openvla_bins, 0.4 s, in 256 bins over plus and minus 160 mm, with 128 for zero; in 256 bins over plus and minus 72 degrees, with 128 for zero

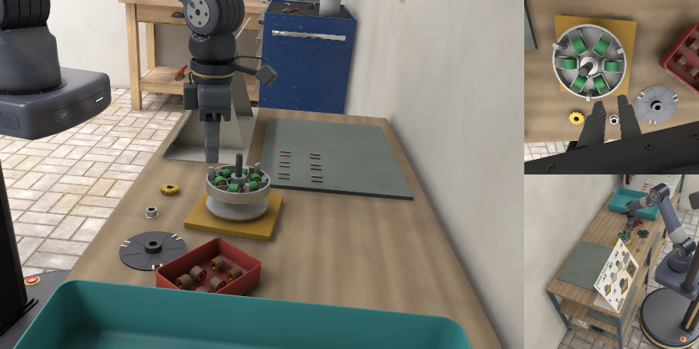R -84 -37 775, -7 90 44, 17 44 -88, 19. Base. Camera 445, 7 -90 -44

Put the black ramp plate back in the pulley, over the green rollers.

89 169 96 125 175 151 102 128 128 128
